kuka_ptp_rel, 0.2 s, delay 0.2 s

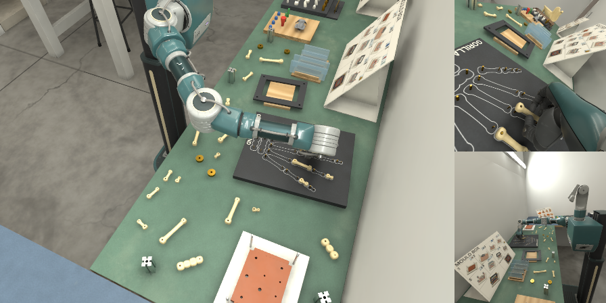R joints 77 42 -74 53 115 -87 -84, 614 -243 35, -4 1 -100, -5 100 1, 0, tips 18 35 106, 19 55 108, 7 44 66, -10 41 59, -21 41 54. Torso joints 655. Base. Camera 632 -919 877, -25 54 -80, 91 40 -1

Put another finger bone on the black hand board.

PTP_REL {A1 0.00, A2 -0.04, A3 0.00, A4 -0.05, A5 -0.02, A6 -0.01, A7 0.00}
SET_middle({middle_x 0.1, middle_y -0.1, middle_z 1.0})
SET_ring({ring_x 0.2, ring_y 0.1, ring_z 1.2})
SET_little({little_x -0.4, little_y 0.0, little_z 1.1})
